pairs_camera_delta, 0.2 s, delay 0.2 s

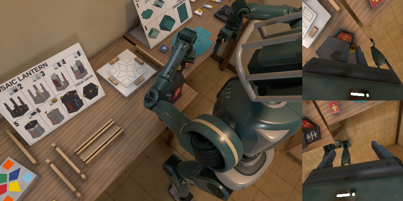R 350 -267 1123, -6 51 86, 74 -56 38, 110. L 137 -161 1141, -7 50 86, 99 16 -1, 21. Base. Camera 1039, 6 -51 -86

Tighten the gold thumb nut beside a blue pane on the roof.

L: position x=+0 y=+0 z=+0 rotation rx=-1.7 ry=+14.6 rz=+24.6 grip=-6 | base forward=+0 left=+0 turn_left=+0.0
